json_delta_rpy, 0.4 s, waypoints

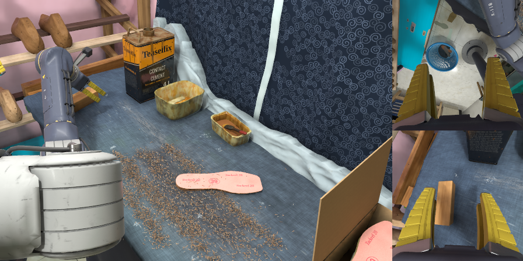R 877 -147 94, 65 -28 -71, -64 -70 -31, 90. L 542 64 328, 0 0 -100, -46 -89 0, 110. Camera -284 -319 732, 80 -16 -58, -15 -99 5

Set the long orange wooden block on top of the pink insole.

{"right": {"position": {"x": 23.8, "y": 54.7, "z": -1.2}, "rotation": {"roll": -5.3, "pitch": 4.9, "yaw": 10.9}}, "left": {"position": {"x": -0.1, "y": -0.2, "z": -0.1}, "rotation": {"roll": -0.1, "pitch": 0.0, "yaw": 0.0}}}
